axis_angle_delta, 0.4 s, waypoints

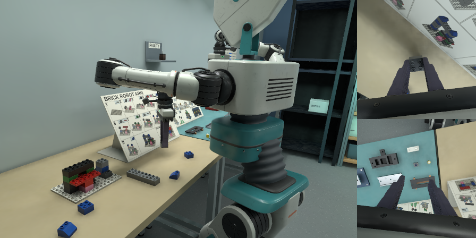R 430 -260 293, 0 0 -100, 0 100 0, 57. L 367 148 53, 0 0 -100, 91 -41 0, 30. Base. Camera -449 770 438, 73 -63 -25, -64 -76 4

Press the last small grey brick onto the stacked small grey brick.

right position: 0.0 0.0 0.0; rotation: -0.19 0.73 -0.66 0.1
left position: -1.1 8.4 5.4; rotation: 0.01 0.02 1.00 13.9; gripper: 0.0
base: 0.0 0.0 0.0
